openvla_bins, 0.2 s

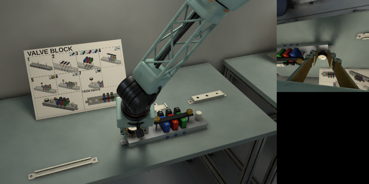R -20 151 1092, -5 43 90, -100 4 -7, 40. Camera 823, 1 -81 -58

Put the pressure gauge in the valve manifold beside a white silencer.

128 127 127 128 128 128 44
